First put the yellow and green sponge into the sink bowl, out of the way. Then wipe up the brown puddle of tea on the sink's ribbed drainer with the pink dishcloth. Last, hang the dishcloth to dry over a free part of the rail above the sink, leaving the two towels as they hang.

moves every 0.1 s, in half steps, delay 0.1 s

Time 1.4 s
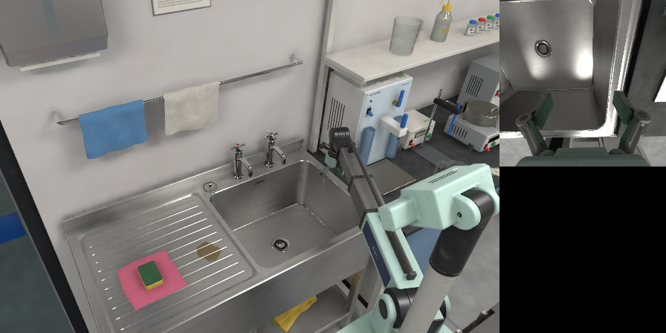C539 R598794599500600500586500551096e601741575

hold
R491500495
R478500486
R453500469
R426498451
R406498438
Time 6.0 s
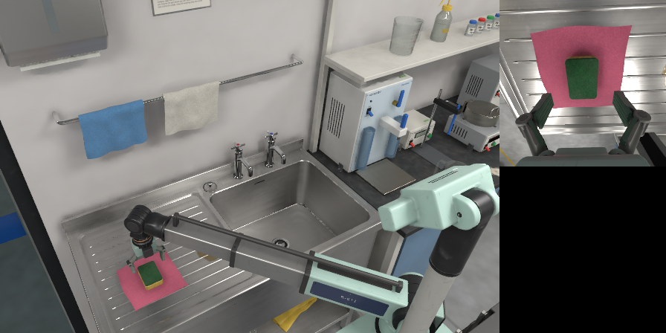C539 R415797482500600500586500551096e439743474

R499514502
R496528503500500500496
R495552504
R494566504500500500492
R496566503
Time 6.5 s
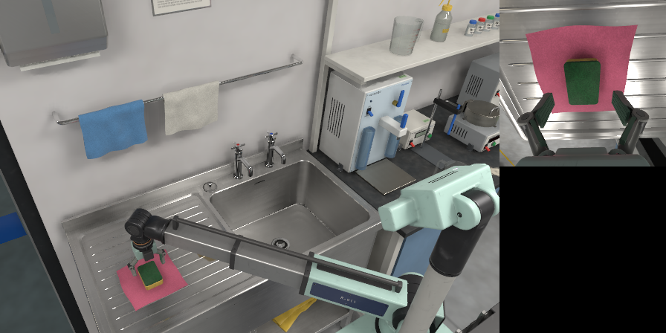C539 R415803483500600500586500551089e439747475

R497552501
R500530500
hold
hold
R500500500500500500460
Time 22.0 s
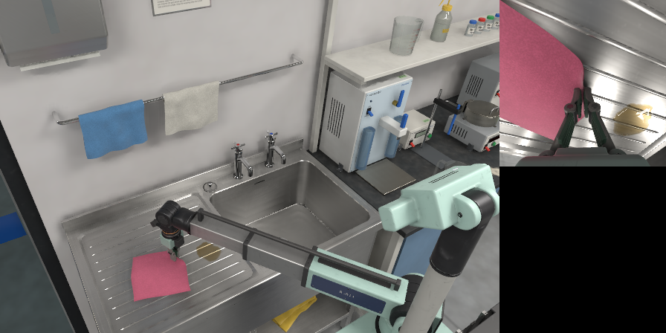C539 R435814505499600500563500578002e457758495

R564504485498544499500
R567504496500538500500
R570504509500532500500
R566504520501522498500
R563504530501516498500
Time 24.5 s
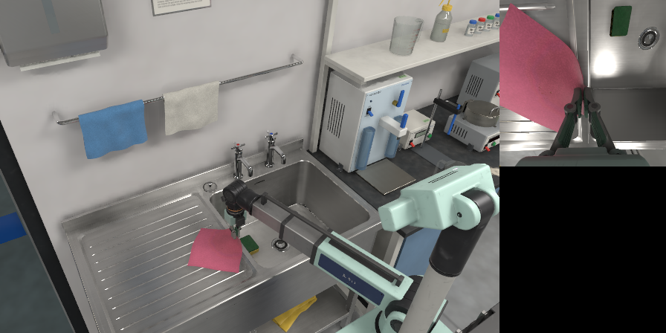C539 R493808530499600500586500551002e511753512

R564470546503504499500
R561448552504508502500
R550418552505512503500
R537396550508516506500
R528380550508518506500
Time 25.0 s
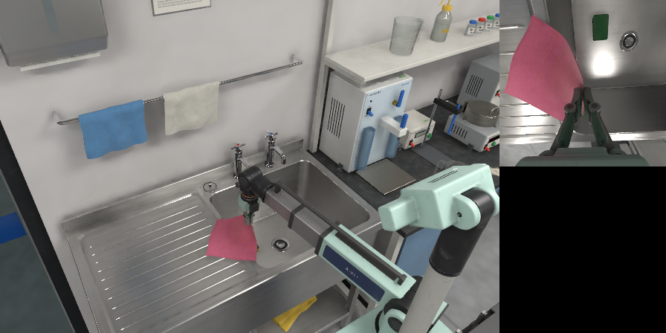C539 R506798540498600502588501547002e523746520

R526374549510520507500
R524372550510520507500
R525374549510520507500
R525374549510520507500
R525374549510520507500
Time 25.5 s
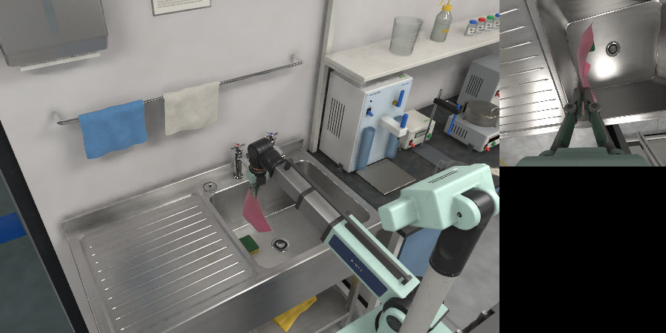C539 R511770551493599510594503534002e530723526

R523374548510520507500
R521380547508518506500
R518402539506514505500
R513430527504512505500
R508462515
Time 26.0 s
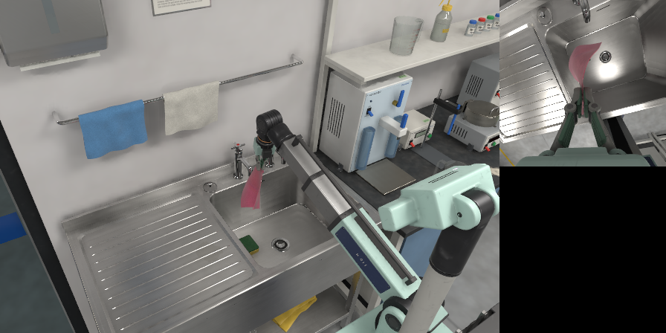C539 R516745561490598517597507521003e535701532

hold
hold
hold
hold
hold
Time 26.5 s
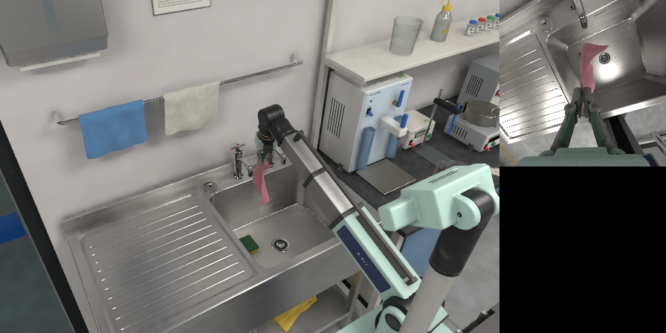C539 R517742562489598518598507519003e536696533

hold
hold
hold
hold
hold
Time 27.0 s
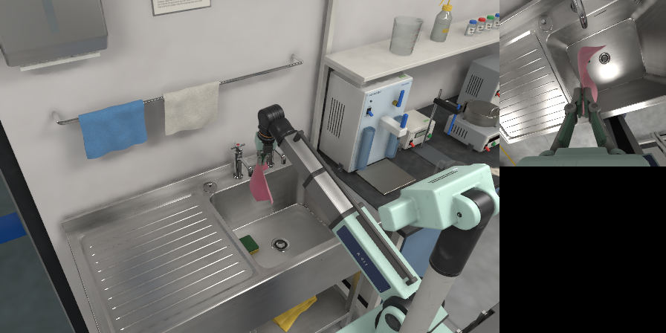C539 R517742562489598518598507519003e536696533

hold
hold
hold
hold
hold
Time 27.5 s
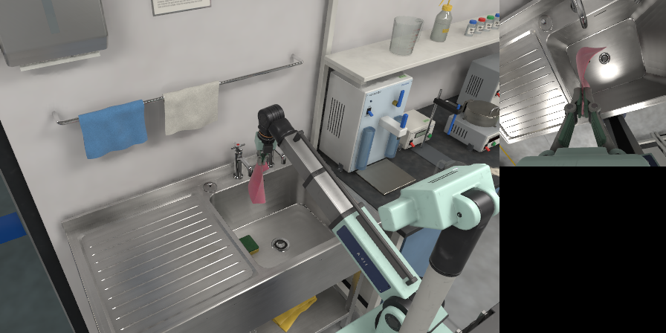C539 R517742562489598518598507519003e536696533

hold
hold
hold
hold
hold
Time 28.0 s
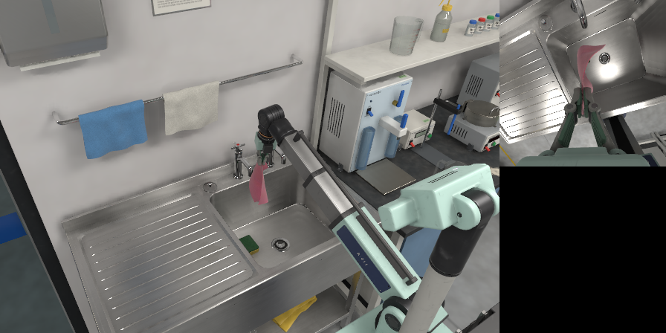C539 R517742562489598518598507519003e536696533

hold
hold
hold
hold
hold
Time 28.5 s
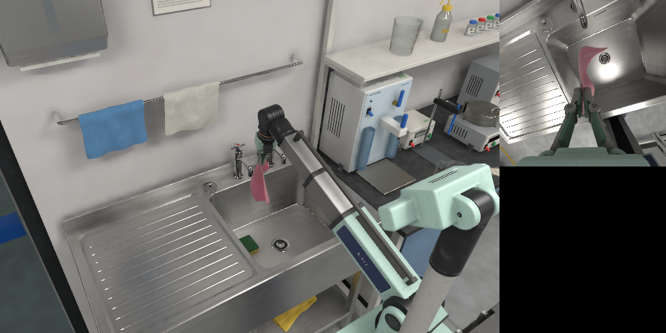C539 R517742562489598518598507519003e536696533

hold
hold
hold
hold
hold
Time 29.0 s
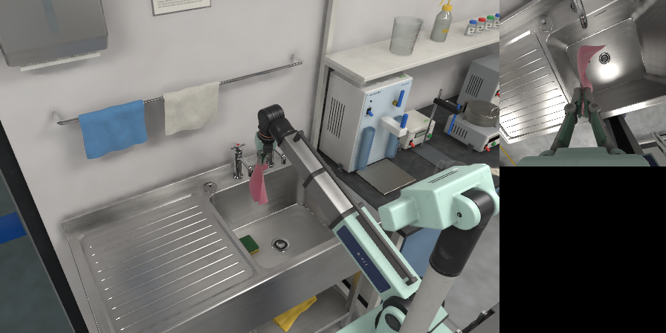C539 R517742562489598518598507519003e536696533

hold
hold
hold
hold
hold
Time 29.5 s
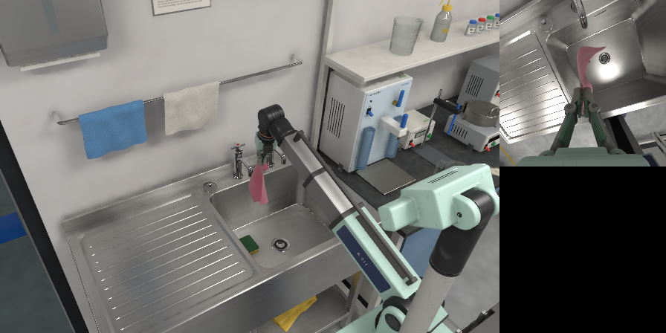C539 R517742562489598518598507519003e536696533

hold
hold
hold
hold
hold
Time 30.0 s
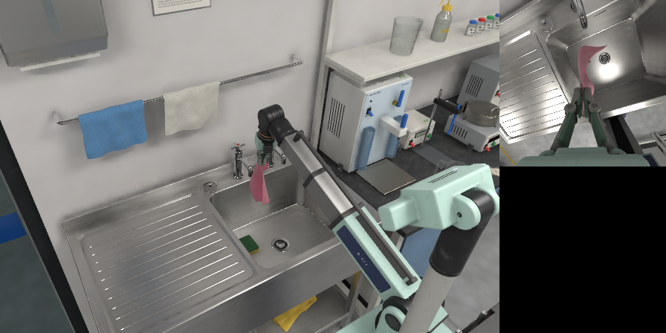C539 R517742562489598518598507519003e536696533

hold
hold
hold
hold
hold
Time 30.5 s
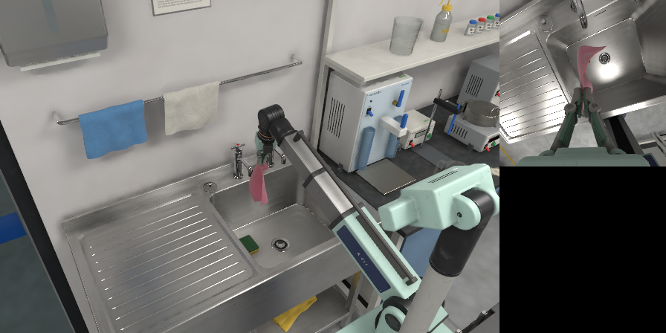C539 R517742562489598518598507519003e536696533

hold
hold
hold
hold
hold
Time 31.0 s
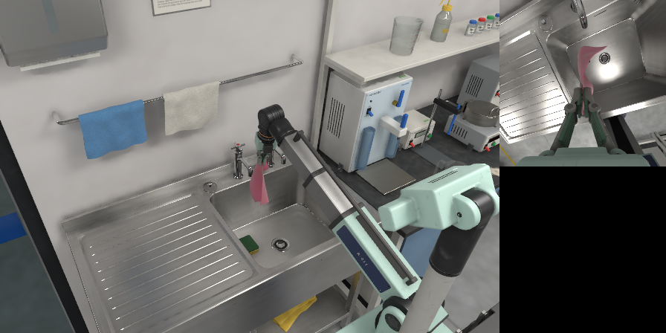C539 R517742562489598518598507519003e536696533

hold
hold
hold
hold
hold
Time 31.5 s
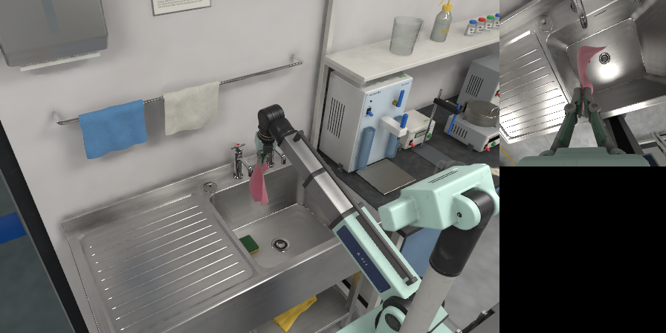C539 R517742562489598518598507519003e536696533

hold
hold
hold
hold
hold
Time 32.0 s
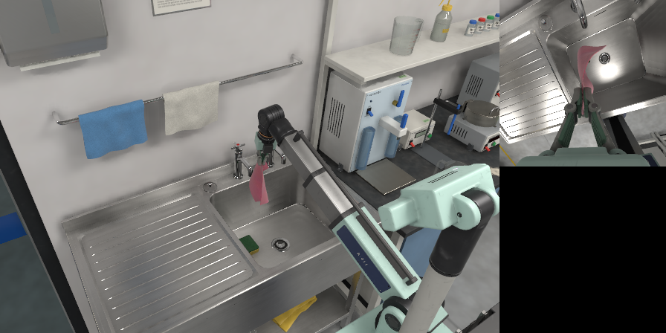C539 R517742562489598518598507519003e536696533

R501484507501504503500
R503466517503508508500
R505434534503516515500
R508408549505522521500
R510390559505528525500
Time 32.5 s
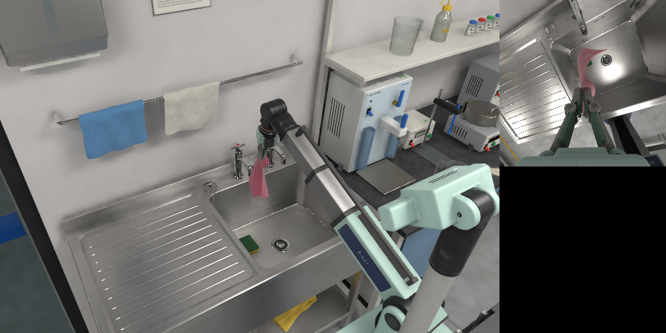C539 R517735566485597520598512513003e538692535

R510380564507530526500
R510378564506532528500
R512378565507532526500
R512378565506532528500
R512378565506530528500
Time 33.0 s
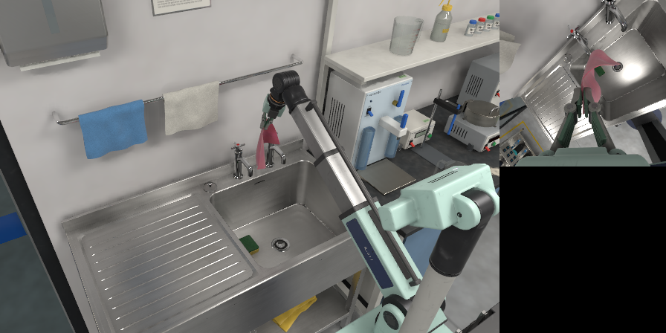C539 R519709579472592529595531492003e545672544

R510376564506530528500
R511378566507530526500
R512378565507532526500
R512378565507532526500
R512376565506532528500
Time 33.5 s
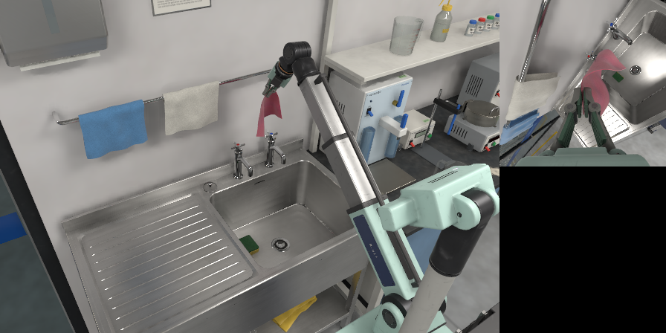C539 R522682594463583541582550473002e552651552

R509376565506530528500
R511376566508530529500
R512378565509530527500
R512378565509532527500
R512378565507532526500
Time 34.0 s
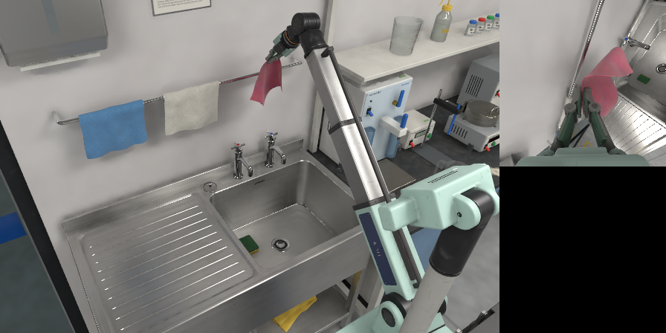C539 R524655608457573554562567459002e556631559

R514378565506532528500
R510378568506530528500
R500390579509528527500
R484408593511524523500
R463440607512516520500
